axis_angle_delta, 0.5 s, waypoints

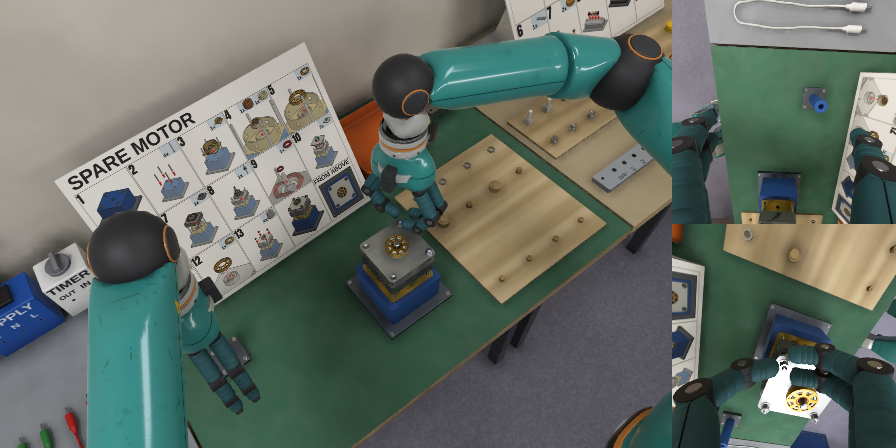R 548 -92 127, -5 9 -99, -99 -15 4, 7, tips 0 -13 130, 12 11 130, -12 12 131. L 596 225 172, 0 0 -100, 97 -25 0, 126, tips 0 76 146, 12 -74 147, -12 -74 147. Base. Camera 277 262 778, 44 -36 -82, -75 -65 -11

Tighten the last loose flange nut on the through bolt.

right position: 0.0 0.0 0.0; rotation: 0.10 0.00 -0.99 0.2; gripper: 0.0; thumb: 0.0 0.3 -0.1; index: 0.0 -0.2 0.0; middle: 0.0 -0.4 -0.1
left position: 0.0 0.0 0.0; gripper: 12.6; thumb: 0.0 0.0 0.0; index: 0.0 0.0 0.0; middle: 0.0 0.0 0.0
